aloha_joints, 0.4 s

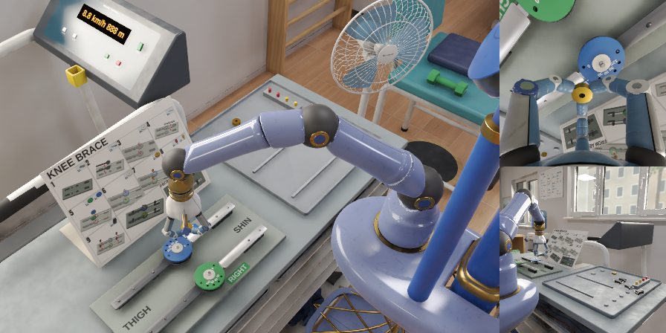R joints -40 48 5 67 -4 65 24, 493 393 82, 0 0 -100, 94 35 0, 25, tips 0 -21 132, 18 9 133, -17 9 132. Torso joints 538. Base. Camera -133 888 1138, 44 -53 -72, -76 -65 1
[-0.692, 0.842, 0.082, 1.162, -0.068, 1.139, 0.420, 0.17, 0.000, -0.021, 0.132, 0.018, 0.009, 0.133, -0.017, 0.009, 0.132, 0.538, 0.000, 0.000, 0.000]

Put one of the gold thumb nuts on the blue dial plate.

[-0.738, 0.912, 0.082, 1.054, -0.069, 1.172, 0.460, 0.07, 0.000, -0.018, 0.130, 0.013, 0.006, 0.130, -0.012, 0.006, 0.129, 0.538, 0.000, 0.000, 0.000]
